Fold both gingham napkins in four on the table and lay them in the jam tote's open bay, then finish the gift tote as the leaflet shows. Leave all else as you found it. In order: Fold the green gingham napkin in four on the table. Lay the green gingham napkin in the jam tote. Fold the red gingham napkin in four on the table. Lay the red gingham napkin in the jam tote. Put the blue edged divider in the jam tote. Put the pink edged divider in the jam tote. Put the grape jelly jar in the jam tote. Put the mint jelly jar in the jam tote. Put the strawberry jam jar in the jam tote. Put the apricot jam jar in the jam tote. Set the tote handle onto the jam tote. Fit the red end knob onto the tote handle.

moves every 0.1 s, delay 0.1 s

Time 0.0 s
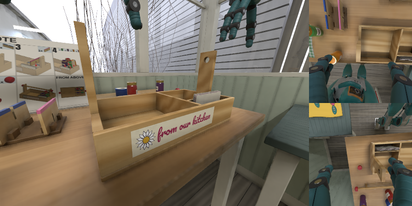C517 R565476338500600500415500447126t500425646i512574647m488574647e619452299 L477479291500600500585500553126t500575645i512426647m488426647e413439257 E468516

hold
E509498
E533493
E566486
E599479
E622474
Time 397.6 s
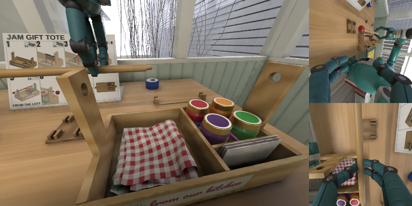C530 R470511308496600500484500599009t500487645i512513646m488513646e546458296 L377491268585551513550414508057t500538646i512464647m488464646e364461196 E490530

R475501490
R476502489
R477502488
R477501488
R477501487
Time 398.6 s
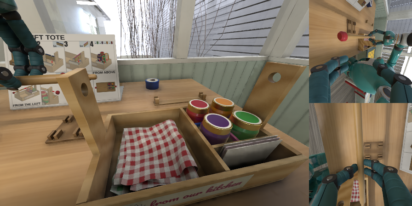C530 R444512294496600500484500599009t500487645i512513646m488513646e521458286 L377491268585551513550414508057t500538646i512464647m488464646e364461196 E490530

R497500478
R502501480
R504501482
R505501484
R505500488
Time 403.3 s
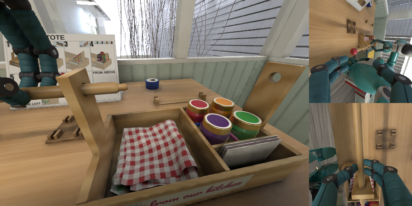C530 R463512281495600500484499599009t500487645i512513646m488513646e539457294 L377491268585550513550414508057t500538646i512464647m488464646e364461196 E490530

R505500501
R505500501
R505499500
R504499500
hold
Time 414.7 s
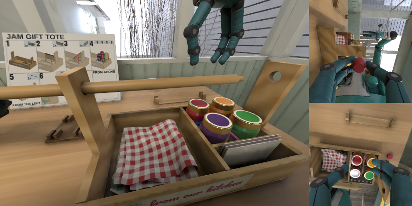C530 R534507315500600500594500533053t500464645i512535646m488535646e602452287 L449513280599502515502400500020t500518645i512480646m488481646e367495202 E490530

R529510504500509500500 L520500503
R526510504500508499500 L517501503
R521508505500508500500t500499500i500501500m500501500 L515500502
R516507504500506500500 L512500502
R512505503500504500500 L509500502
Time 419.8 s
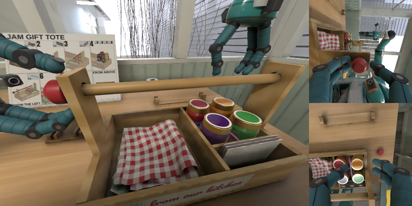C530 R550514318500600500599500515055t500463645i512536646m488536646e614453278 L471513283599501515501400500044t500530645i512468646m488470646e372504212 E490530

Li500499501
Li500501501
Li500502500
Li500502500
Li500503500
hold
R504500500 L500500500i500503500
R509500501 Li500503500
R514501502 L499500499
R517502503 L497500499i500501500
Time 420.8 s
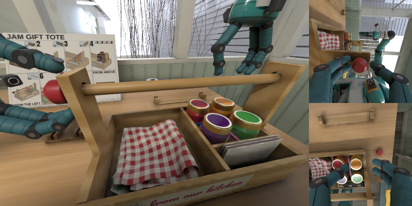C530 R552514318500600500599500515055t500463645i512536646m488536646e615453277 L471513283599501515501400500044t500530645i512469647m488470646e372504212 E490530

R521503504t500501500i500499500 L496500499
R524504504m500499500 L495500499
R523506503t500503500i500498500m500498500 L494500499
R521508503t500501500i500499500m500499500 L494500500
R520513503 L493500500
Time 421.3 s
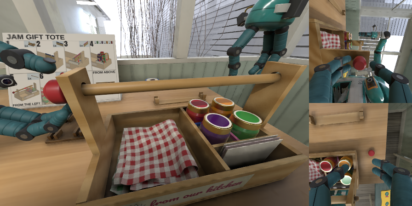C530 R563516319499600500599501515053t500464645i512535646m488535646e621454272 L469513283599501515501400500043t500530645i512470647m488470646e371503211 E490530

R520517502 L492500499
R518520501 L492501498
R516522500m500499500 L492501498t500498500i500503500m500502500
R512524500 L494500499i500502500
R507524500t500501500i500499500 L497500500t500490498i500508498m500508499
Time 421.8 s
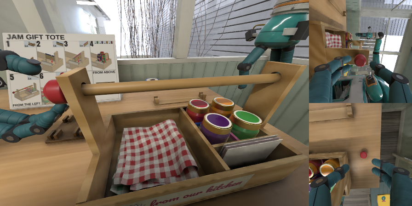C530 R573525320500600500599500515052t500465645i512534646m488534646e625456267 L464514282599501515501400500043t500530645i512471647m488470646e371502208 E490530

R503524500t500503500i500497500m500498500 Lt500496500i500505500m500505500
R502524500t500501500i500499500m500499500 L499500500t500490501i500511501m500511501
R501523500 Lt500491501i500510501m500510501
R500520500e498505503 Lt500496500i500505500m500505500
R500516499 Lt500495500i500506499m500506499
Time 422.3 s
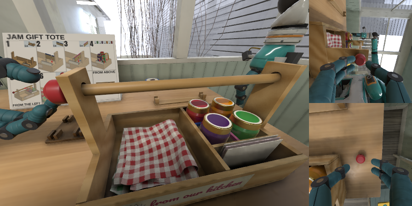C530 R575538320500600500599500515050t500466645i512533647m488533646e626461268 L463513282599501515501400500020t500519645i512482647m488481647e370502208 E490530

R500512500 Lt500496500i500506500m500506500
R500508500 L500501500m500505500
Lt500495500i500505500m500505500
Lt500496500i500506500m500505500
Lt500496500i500506500m500505500
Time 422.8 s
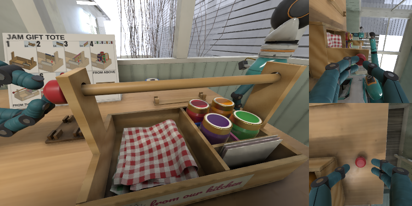C530 R575544320500600500599500515050t500466645i512533647m488533646e625463269 L463514282599501515501400500007t500513645i512490647m488489647e370502208 E490530

Lt500495500i500505500m500505500
Lm500504500
Lt500495498i500505498m500504498
R501499500 Lt500487494i500511495m500511495
Lt500478487i500518490m500518491
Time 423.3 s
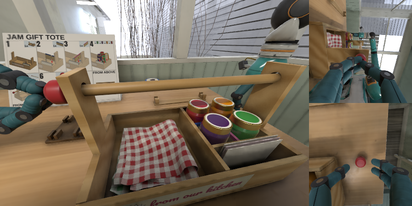C530 R575544320500600500599500515050t500466645i512533647m488533646e625463269 L463514282599501515501400500000t500506645i512496647m488495646e370502208 E490530

Lt500474482i500522487m500522488
hold
Lt500477484m500519489
hold
L501500500
L502500500i500518489
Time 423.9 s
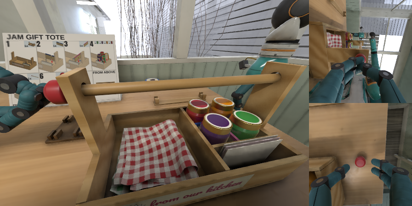C530 R576544320500600500599500515050t500466645i512533647m488533646e625463268 L463514282599501515501400500000t500500642i512501644m488500644e370502208 E490530

L503500500
hold
L502499501
L503499501
hold
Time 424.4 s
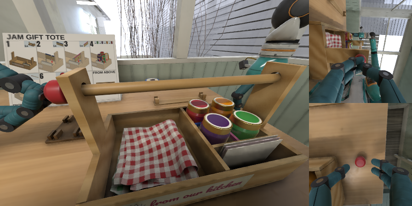C530 R576544320500600500599500515050t500466645i512533647m488533646e625463268 L465514282599501515501400500000t500500642i512501644m488500644e371502208 E490530

L502500500
L502500500
L503500500
L503499501
L500500500
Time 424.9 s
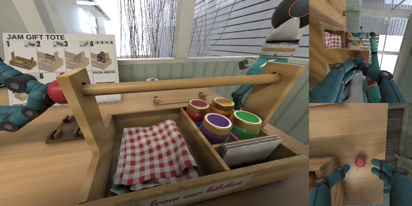C530 R576544320500600500599500515050t500466645i512533647m488533646e625463268 L466514282599501515501400500000t500500642i512501644m488501644e371503209 E490530

hold
L500500500
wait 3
R500502500
R499504500t500501500
R499507499i500499500m500499500
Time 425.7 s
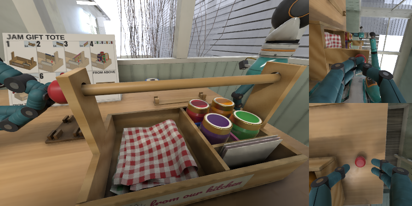C530 R576544320500600500599500515050t500466645i512533647m488533646e625463269 L466514282599501515501400500000t500500642i512501644m488501644e371503209 E490530

R500509499m500500501
R500510499t500504500i500497500m500497500
R500510500t500501500i500498500m500498500
R499511500t500503500i500497500m500497500
R499511499t500499500i500500501m500499500
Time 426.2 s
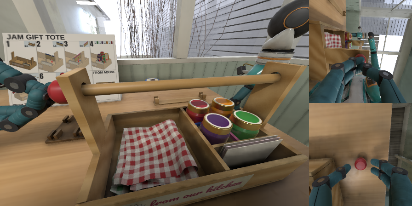C530 R575549320500600500599500515046t500469645i512531647m488531647e625465269 L466514282599501515501400500000t500500642i512501644m488501644e371503209 E490530

R500508500i500501500m500501500
R500504500i500501500m500501500
R499502500
hold
hold
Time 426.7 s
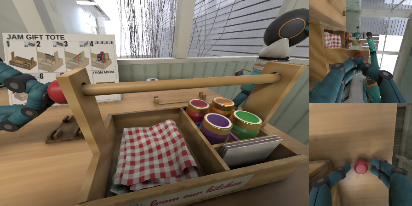C530 R575553320500600500599500515046t500468645i512531647m488531647e624467270 L466514282599501515501400500000t500500642i512501644m488501644e371503209 E490530

hold
Rt500505500i500495500m500495500
hold
Rt500505500i500494500m500495500
Rt500505500i500495500m500495500
Rt500505500i500495500m500495500
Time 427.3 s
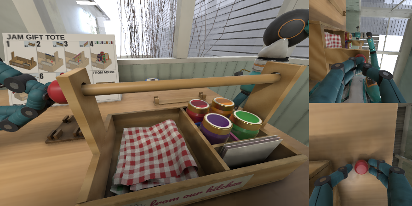C530 R575553320500600500599500515036t500473645i512526647m488526647e624467270 L466514282599501515501400500000t500500642i512501644m488501644e371503209 E490530

Rt500505500i500495500m500495500
Rt500505500i500495500m500495500
Rt500505500i500494500m500495500
Rt500501500i500499500m500499500
Rt500512496i500491497m500491497
Rt500523489i500482492m500482493
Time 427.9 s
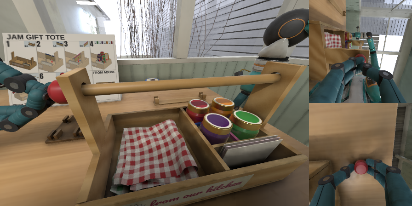C530 R575552320500600500599500515025t500478646i512521647m488521647e624467270 L466514282599501515501400500000t500500642i512501644m488501644e371503209 E490530

Rt500531484i500475489m500476490
hold
Rm500476490
Ri500476490
hold
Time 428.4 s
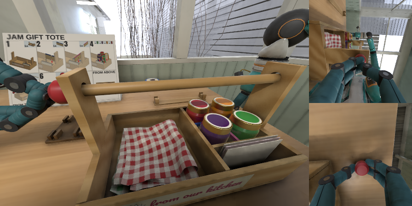C530 R575553320500600500599500515019t500482644i512519646m488519646e624467270 L466514282599501515501400500000t500500642i512501644m488501644e371503209 E490530

hold
R501494500
R501487500
R502480500
R503476499
R503476499499500504500
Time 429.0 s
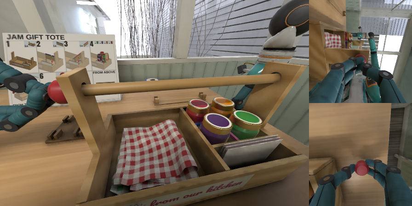C530 R576546319500600500599500514019t500482644i512519646m488519646e625465269 L466514282599501515501400500000t500500642i512501644m488501644e371503209 E490530

R503477499498500509500
R504480498498500512500
R505482497497500515500
R505484496497500516500
R505486496497500516500
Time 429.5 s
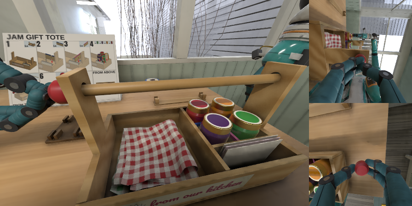C530 R577535318479598497597521514019t500482644i512519646m488519646e630459261 L466514282599501515501400500000t500500642i512501644m488501644e371503209 E490530

R504487496497500516500
R504488495497500516500
R504488494498500516500
R504489494498500516500
R503489494497500516500
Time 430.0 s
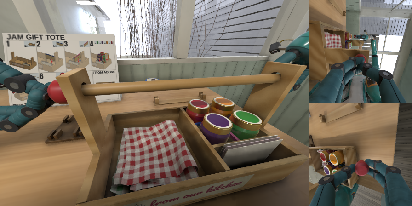C530 R579527315451587493586549513019t500482644i512519646m488519646e634457253 L466514282599501515501400500000t500500642i512501644m488501644e371503209 E490530

R502490494497500516500
R503491494497500516500
R504491493497500516500
R502491493497500516500
R501492492497500516500
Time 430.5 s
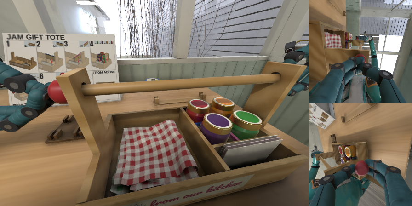C530 R580521312428568489567573510019t500482644i512519646m488519646e637458249 L466514282599501515501400500000t500500642i512501644m488501644e371503209 E490530

R500492492497500516500
R500491492498500516500t500527487m500476489
R499491491498500516500e501503499
R498492491497500516500e500504501
R497494492497499516500
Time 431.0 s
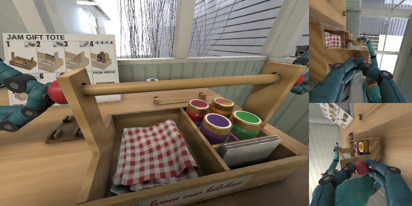C530 R579516307411543487542590506019t500482644i512518646m488519646e638460247 L466514282599501515501400500000t500500642i512501644m488501644e371503209 E490530

R497496492497499516500
R497498491497500516500
R496497491497500516500 L500499500
R494499493497500514500
R493501495498499512500
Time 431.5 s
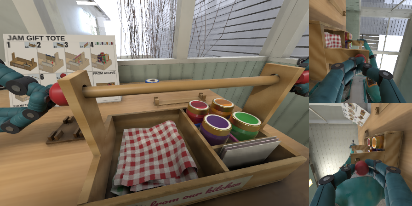C530 R577514302402514485514599502019t500482644i512518646m488519646e638466247 L466514282599501515501400500000t500500642i512501644m488501644e371503209 E490530

R492501495498499510500
R493501496499499507500
R495500498500499504500
hold
hold
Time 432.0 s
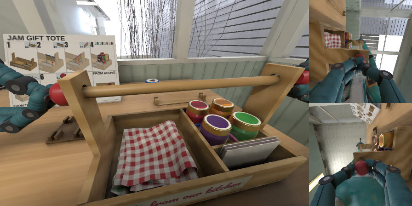C530 R573514301401500483500600500019t500482644i512518646m488519646e637472249 L466514282599501515501400500000t500500642i512501644m488501644e371503209 E490530

hold
R499500500
R496500500
R494499499
R494500499
R495500499
R495500499
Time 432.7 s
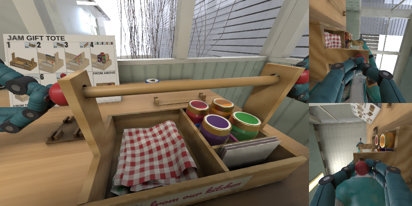C530 R571514300401500483500600500019t500482644i512518646m488519646e637472249 L466514282599501515501400500000t500500642i512501644m488501644e371503209 E490530

R495500499
R496500499
R497500500
R498500500
R498500499
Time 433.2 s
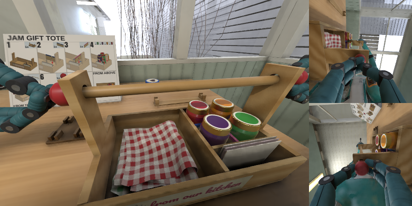C530 R569514300401500483500600500019t500482644i512518646m488519646e637472249 L466514282599501515501400500000t500500642i512501644m488501644e371503209 E490530

R498500499
R498500500
R498500500
R498500500
R498500500
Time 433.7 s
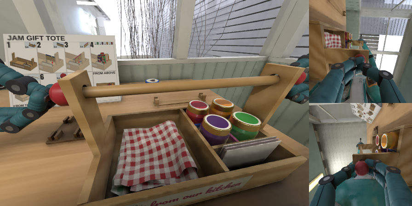C530 R568514300401500483500600500019t500482644i512518646m488519646e637472249 L466514282599501515501400500000t500500642i512501644m488501644e371503209 E490530

R497500500
R497500500
R497500499
R500497500 L500500500
hold
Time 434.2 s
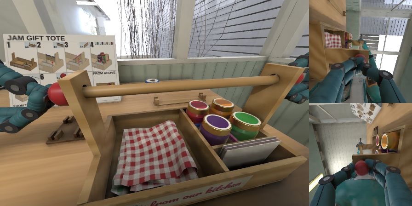C530 R567514300401500483500600500019t500482644i512518646m488518646e637472249 L465514282599501515501400500000t500500642i512501644m488501644e371503209 E490530

hold
hold
hold
hold
R499498499501500500500 L502495500501500500500
R497498499 L504494500
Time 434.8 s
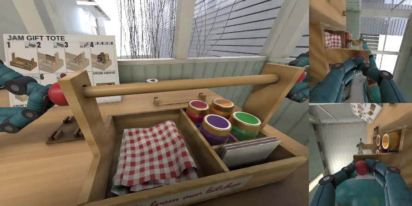C530 R567513300401500483500600500019t500482644i512518646m488518646e637471249 L465514282599501515501400500000t500500642i512501644m488501644e371503209 E490530

R494498498 L506496501
R493499498 L508498501
R494499499t500525488m500475489
R497499499 L505500500
R495499499 L506500500
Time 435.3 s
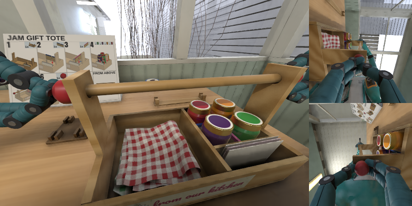C530 R566513299401501483501600501019t500483644i512518646m488519646e638471249 L467513283599501515501400499000t500500642i512502644m488501644e371503210 E490530

R494498499500500501500 L507500500t500479486
R494498499 L508500500
R493498499 L508500500
L509500500
hold
R493498498t500527486m500477491 Lt500481487
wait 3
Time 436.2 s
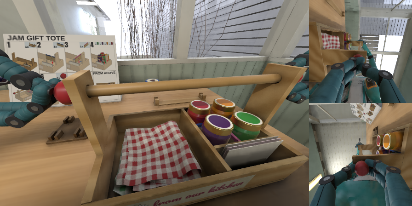C530 R565513299401501484501600501018t500483644i512518646m488519645e638471249 L467513283599501516501400499000t500498640i512502643m488502643e371503210 E490530

R492498499 Lm500516491
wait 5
R493498498
R494499499 L507500499
R495499499 L506500499
R496499499 L505500499
R497500499 L503500499
R498500499 L502500499
L499500499
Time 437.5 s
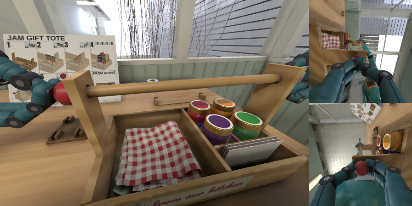C530 R565513300401501484501600501018t500483644i512518646m488519645e638471249 L467513283599501516501400499000t500498640i512502643m488502643e371503210 E490530

R498500499 L496500498
R499500499 L495500498
L495500499
hold
L499500500
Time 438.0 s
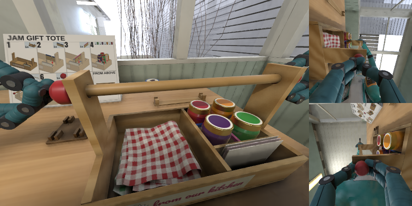C530 R565513299401501484500600501019t500482644i512518646m488519646e637471249 L465513282599501515501400499000t500499641i512502643m488502643e371503208 E490530

L499500500
R500500500500500501500
hold
hold
R500501500 L500501500
R500502500 L500503500
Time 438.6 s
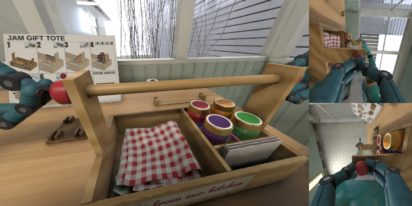C530 R565514299401500484500600501019t500482644i512518646m488519646e637471249 L465513282599501515501400499000t500499641i512502643m488502643e371503208 E490530

R500504500 L500504500
R500504500 L500504500
hold
hold
hold
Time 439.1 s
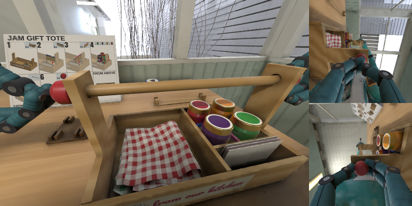C530 R565514299401500483499600502019t500482644i512517646m488518646e637472249 L465514282599501515501400499000t500499641i512502643m488502643e371504208 E490530

hold
R500502500
R501502501i500479491m500479491
hold
hold
R502502501
R503502501
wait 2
R502502501
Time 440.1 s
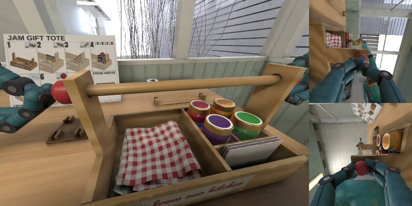C530 R566514299401499483499600501019t500482644i512517646m488518646e637472249 L465514282599501515501400499000t500499641i512502643m488502643e371504208 E490530

hold
hold
hold
hold
hold
R502502501
R503501501
hold
R504501501
hold
Rt500529485m500478491
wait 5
R501500500500500501500
hold
hold
hold
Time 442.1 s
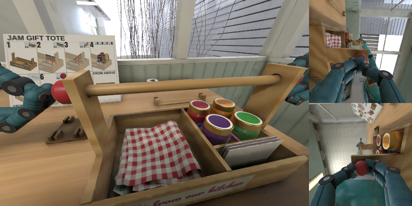C530 R566514299401499483499600501019t500482644i512517646m488518646e637473249 L465514282599501515501400499000t500499641i512502643m488502643e371504208 E490530

R500500500 L500494500502500501500
hold
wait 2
Rt500521490i500485494m500484494
Rt500506498i500495499m500495499
Rt500499500i500501500m500501500
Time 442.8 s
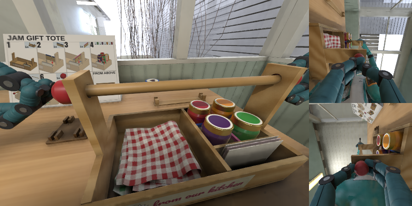C530 R566514299401499483499600501019t500482644i512518646m488518646e637472249 L465513282599501515502400498000t500499641i512502643m488502643e371503208 E490530

Rt500498500i500502500m500502500
Rt500498500i500503500m500503500
Rt500497500i500505500m500504500
Rt500493500i500508500m500507500
hold
